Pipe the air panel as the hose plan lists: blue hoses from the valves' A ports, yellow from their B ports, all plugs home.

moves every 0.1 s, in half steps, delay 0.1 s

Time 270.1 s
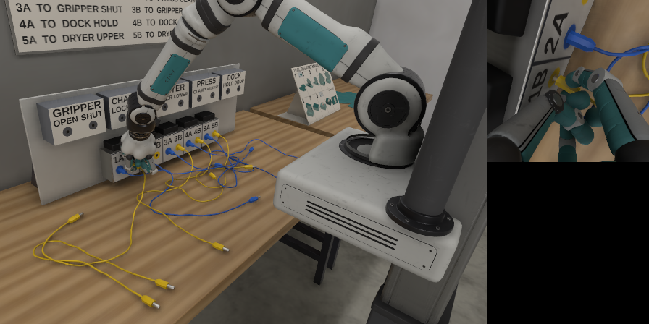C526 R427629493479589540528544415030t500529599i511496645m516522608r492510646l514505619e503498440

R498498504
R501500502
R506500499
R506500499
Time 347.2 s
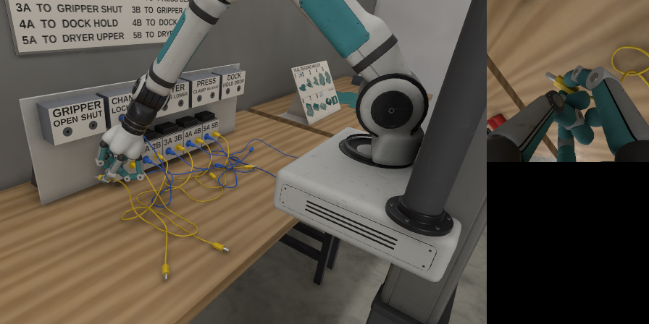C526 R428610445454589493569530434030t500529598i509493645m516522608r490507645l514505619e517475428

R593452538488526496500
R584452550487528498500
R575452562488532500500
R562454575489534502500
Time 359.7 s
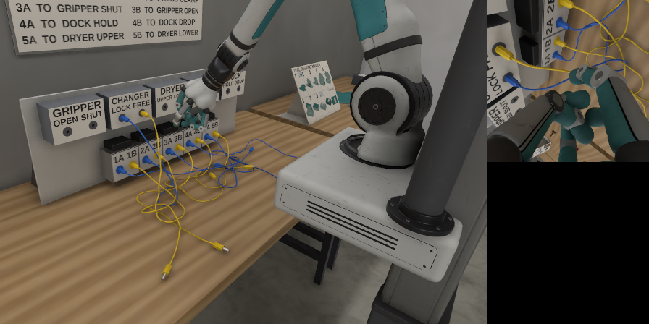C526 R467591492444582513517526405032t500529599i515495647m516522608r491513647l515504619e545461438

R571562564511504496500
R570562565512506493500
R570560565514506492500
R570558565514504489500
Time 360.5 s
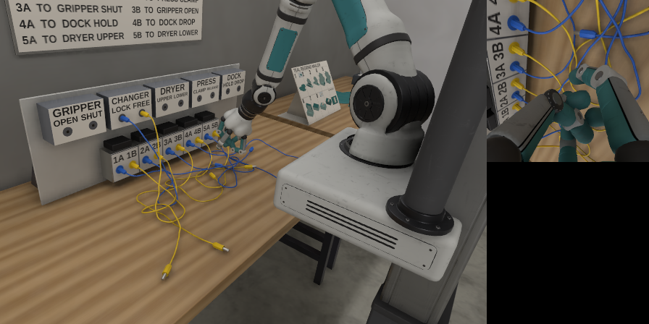C526 R496620520457585530515539409032t500528599i515495647m516522608r491513647l515504619e545476462

R529566529504502491500
R512550512504500495500
R503526501
hold
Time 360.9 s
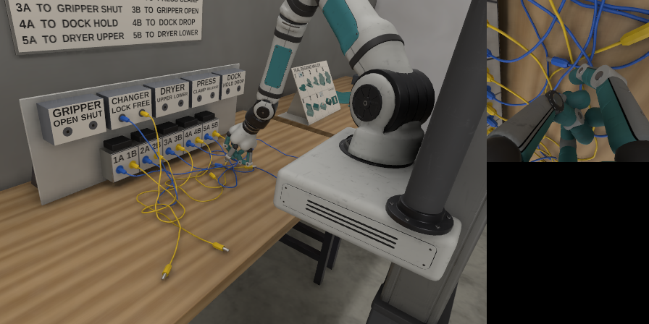C526 R500632525461586532517541410032t500529599i515495647m516522608r491513647l515504619e543484469

R502498499500500500500
hold
hold
hold
hold
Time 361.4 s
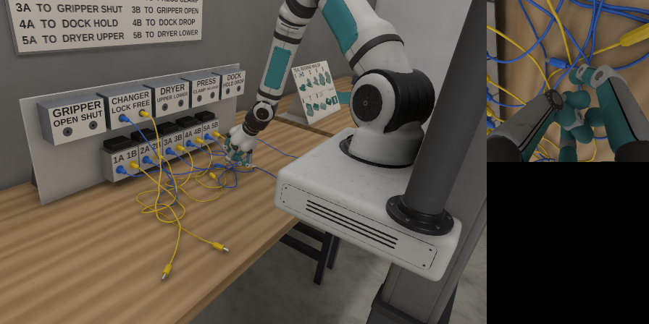C526 R500632525461586532517541410032t500529599i515495647m516522608r491513647l515504619e543484469

R501498497
hold
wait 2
R490502506500492500500
R479506515500484500500
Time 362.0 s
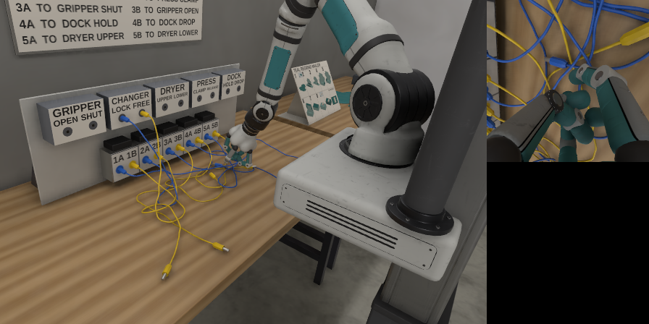C526 R498633525460587530521541411032t500528599i515495647m516522608r491513647l515504619e542485470

R472510519500478500500
R470510523500474500500
R468510524500474500500
R468512524500478500500
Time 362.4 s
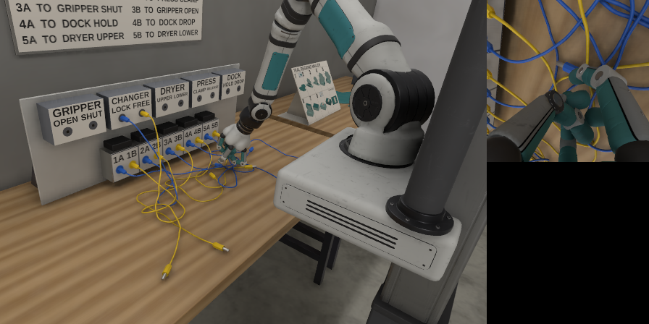C526 R492635530456587523535540416032t500529599i515495647m516522608r491513647l515504619e541490473

R474514518500488500500
R479514512
R486516508
R493518504
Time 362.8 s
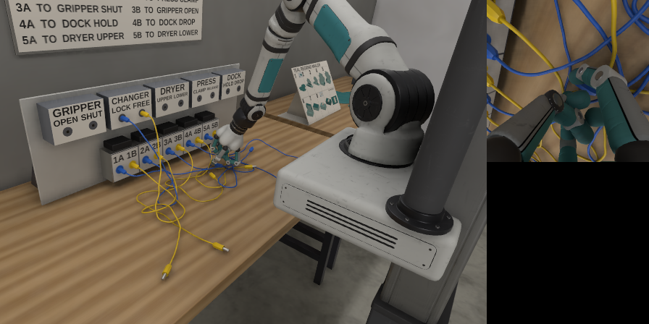C526 R487639533455587520540540418032t500529599i515495647m516522608r491513647l515504619e538496476

R497516502
R500516500
R503508498
R507502496
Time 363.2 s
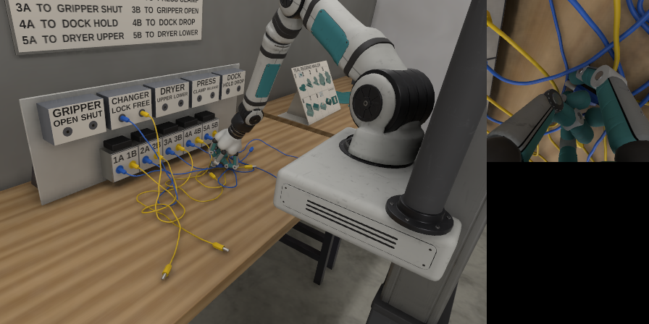C526 R486642534455587520540540418032t500529599i515495647m516522608r491513647l515504619e538498477

R510500494
R514498492
R517498490
R517498490
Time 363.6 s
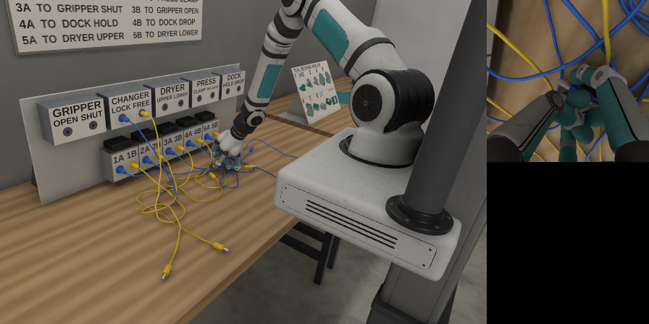C526 R489642532455587520540540418032t500529599i515495647m516522608r491513647l515504619e539498477

R516498492
R516498492
R510498494
R505498497
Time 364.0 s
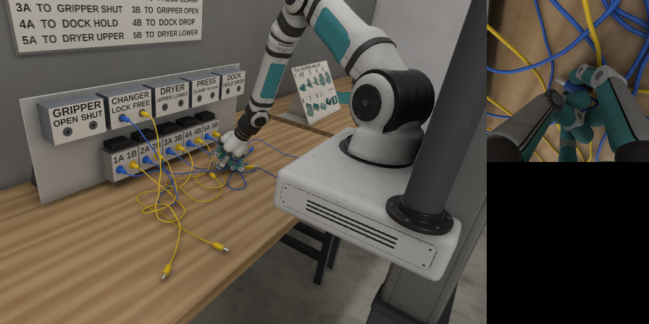C526 R492642531455587521540540418032t500528599i515495647m516522608r490513647l515504619e540497477

R499498498
R496498500
hold
hold
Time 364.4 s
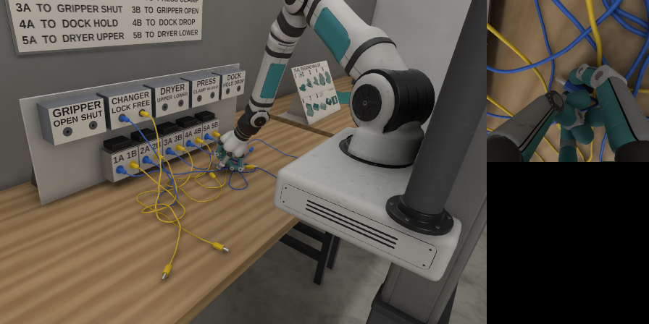C526 R491642531455587520540540417032t500529599i515495647m516522608r491513647l515504619e540497477

hold
R505498497500494500500
R510500494500490500500
R513500494
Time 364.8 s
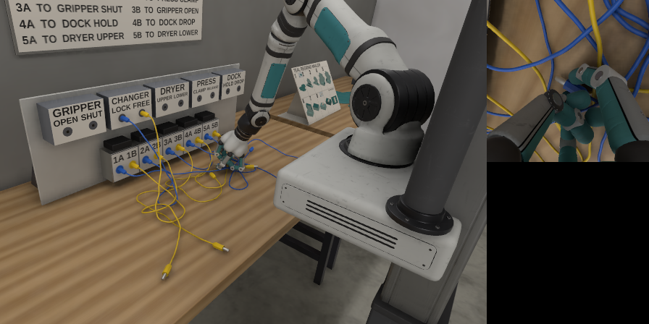C526 R492642531454587519543540419032t500528599i515495647m516522608r491513647l515504619e541497478

R513498494500498500500
R510498497
R508498498
hold
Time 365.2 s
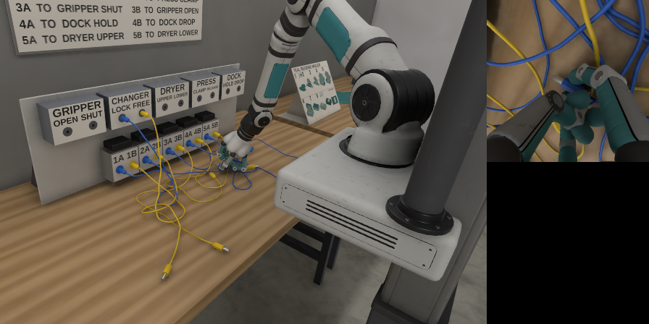C526 R494642530454587518544540420032t500529599i515494647m516522608r490513647l515504619e542496478

hold
hold
R502500496501498502500
R506502494501494502500
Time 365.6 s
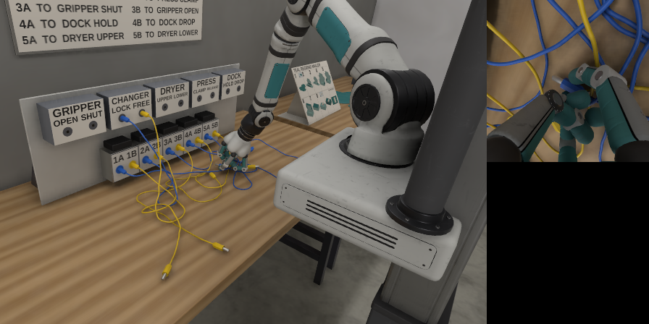C526 R494642530453587518544541420032t500528599i515494647m516522608r490512647l515504619e542496478

R506504494500494500500
R506504494500496500500
hold
R503502498500498500500i501503500
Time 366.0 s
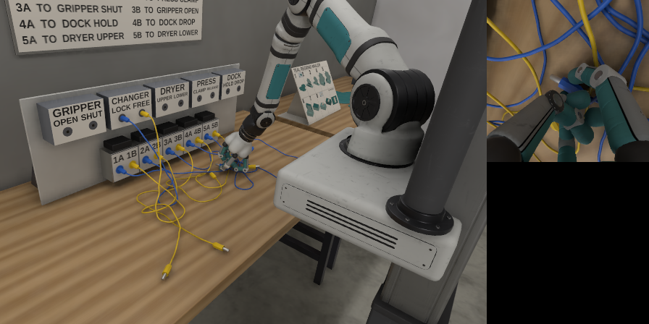C526 R495643529453586517547541421031t500529599i515493647m516522608r490510646l515504619e542497478

Ri502505500
Ri502506500
Ri503507500
Ri504507500
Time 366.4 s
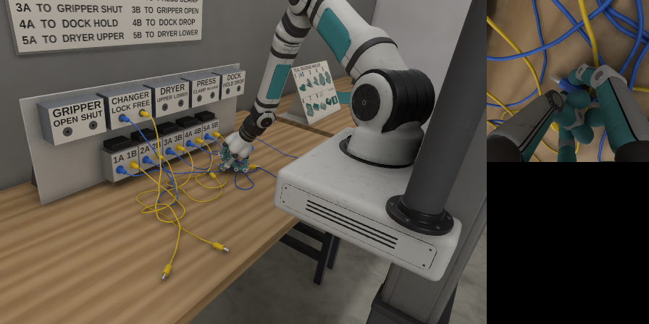C526 R495643529452586517547541422031t500528599i515496646m515522608r489510646l515504619e543497479

Ri502503500r512488492
Ri484505492r513487491
Ri484505492r515487488
Rr517488486
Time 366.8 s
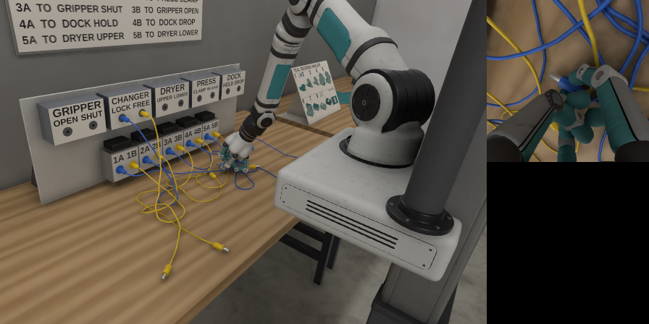C526 R495643529453586516547541422028t500529599i514494646m515522608r492505644l515504619e543497479

Rr518489486
Rr518490487
Ri485508491
Rr517491488
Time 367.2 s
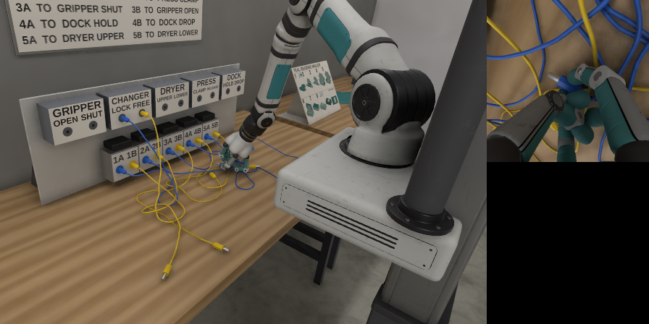C526 R495643529453587516547541422027t500528599i514494647m515522608r493505643l515504619e543497479

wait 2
Ri484507492r512489488
Ri482507488r514487486
hold
Ri482508488r515490488
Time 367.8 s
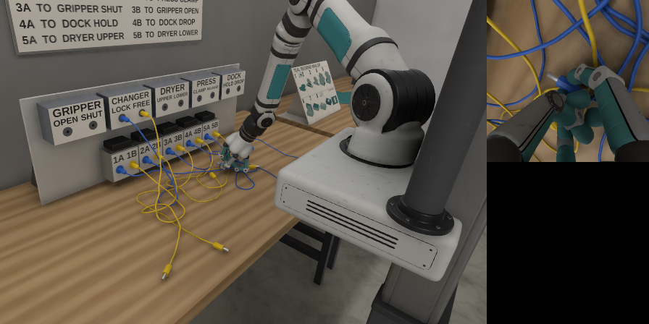C526 R495643529453587516547541422027t500529599i513493646m515522608r491502642l515504619e543497479

Rr515492489
Rr515492490
hold
hold
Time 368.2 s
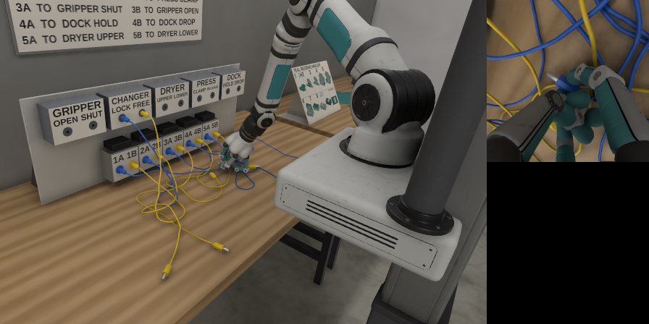C526 R495643529453587516547541422027t500529599i513493646m515522608r491502642l515504619e543497479

hold
hold
R499498498
R499496498
R500494500
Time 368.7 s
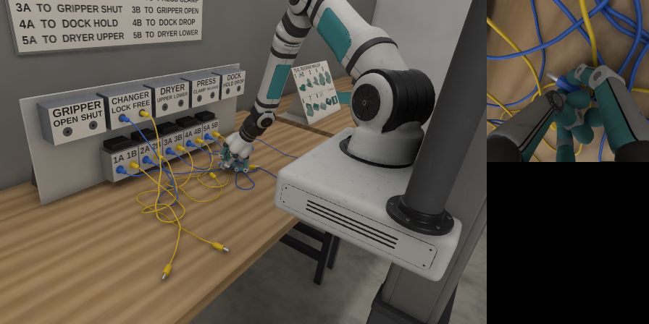C526 R495643529453587516547541422027t500529599i514494647m515522608r491502642l515504619e543497478

R502488499
R502466499
R501444497
R495426491503504501500
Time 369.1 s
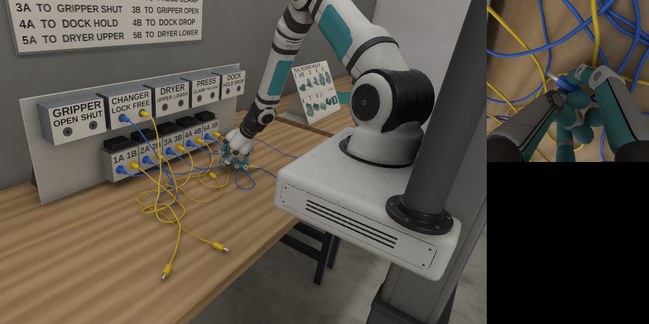C526 R495636529452586517547541422027t500529599i514494647m516522608r492502642l515504619e544491476

R490424483504506500500
R492452486
R497484495
R500498500500500500500
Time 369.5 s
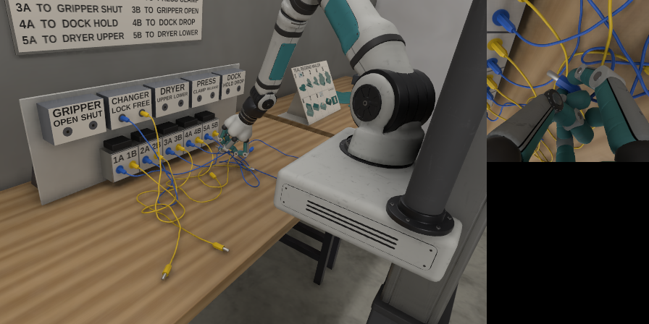C526 R493626527453586520545542421027t500529599i514494647m516522608r492502642l515504619e544483469

hold
hold
R502498499
hold
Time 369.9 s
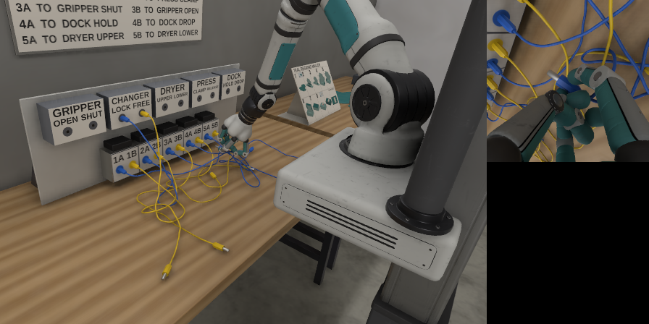C526 R493626527453586520545542421027t500529599i514494647m516522608r492502642l515504619e544483469

hold
hold
R488480484502502499500
R473460467503504498500
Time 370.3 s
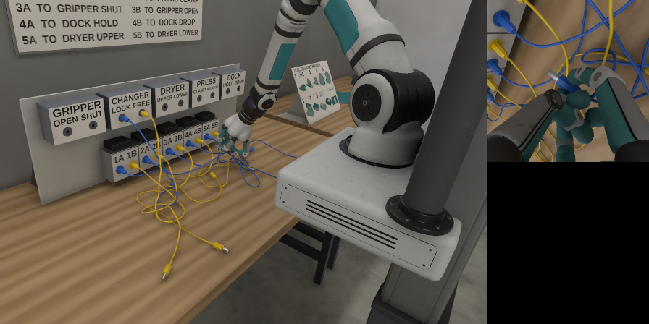C526 R491623525454586521544543421027t500528599i514494647m516522608r492502642l515504619e544482468

R462458453503504498500
R457464444503502498500
R453468442502502496500
R451470441
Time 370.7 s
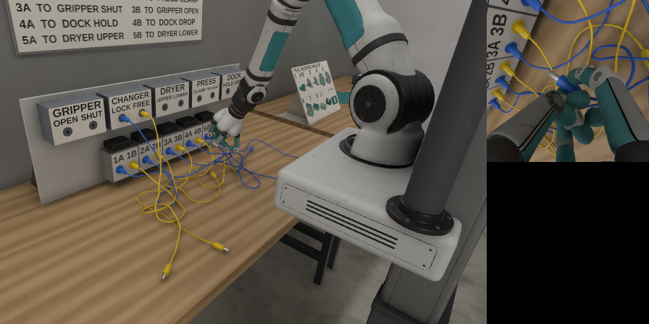C526 R483616515456587524544544421027t500529599i514494647m516522608r492502642l515504619e540474457

R451470441502502499500
R453470442503502498500
R453470442503502498500
R452472440502504499500
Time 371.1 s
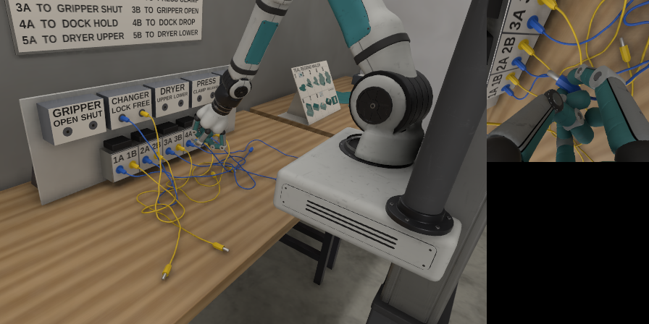C526 R472610502458587526543545422027t500528599i514494647m516522608r492502642l515504619e536469446

R453472442502504499500
R453470442502504499500
R453472442502504499500
R453472442500504500500
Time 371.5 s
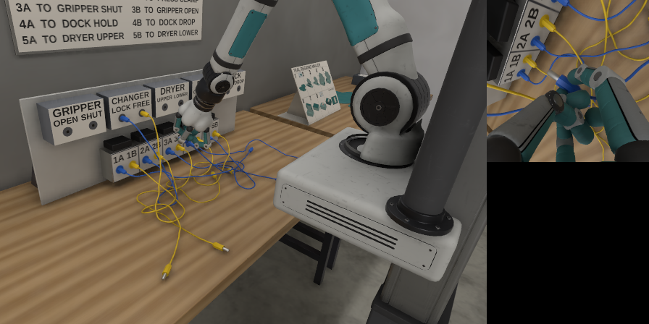C526 R461603490460587529541546421027t500529599i514494647m516522608r492502642l515504619e534466437

R453472442498504501500
R453470442498506501500
R453470442498504501500
R454472443497504502500
